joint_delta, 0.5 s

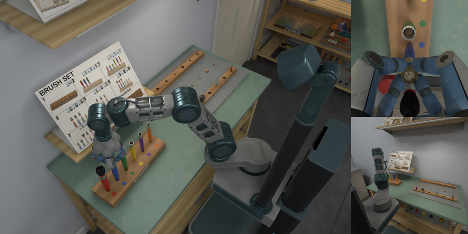R joints -41 -4 25 76 0 79 -93, 494 411 197, 0 0 -100, -74 68 0, 19, tips 0 -18 156, 18 0 156, 0 20 156, -20 0 156. Torso joints 593. Base. Camera -86 751 1184, 39 -52 -76, -80 -60 0

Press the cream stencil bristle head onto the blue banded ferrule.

R500498500505505494497512t500491500i509500500m500508500r491500501 B500500500
